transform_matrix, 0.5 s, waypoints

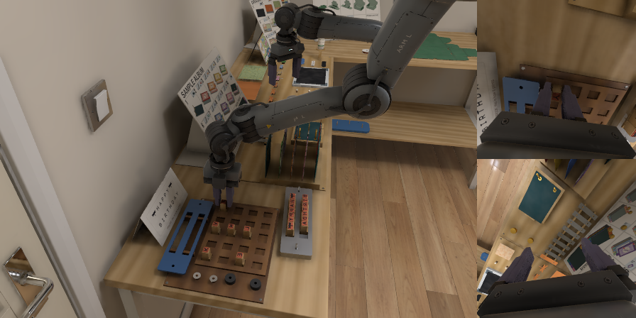R 340 -272 210, 0 0 -100, 71 71 0, 94. L 450 202 35, 0 0 -100, -100 1 0, 24. Base. Camera 238 953 735, 18 -79 -58, -98 -20 -2
right matrix: -0.709 0.705 0.001 0.340 0.705 0.709 -0.003 -0.272 -0.002 -0.002 -1.000 0.210; gripper: 0.094
left matrix: -0.006 -1.000 0.002 0.450 -1.000 0.006 0.000 0.202 0.000 -0.002 -1.000 0.035; gripper: 0.024
base: 0.000 0.000 0.000

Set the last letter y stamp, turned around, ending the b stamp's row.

left matrix: -0.007 -1.000 0.001 0.450 -1.000 0.007 0.000 0.202 0.000 -0.001 -1.000 0.042; gripper: 0.000
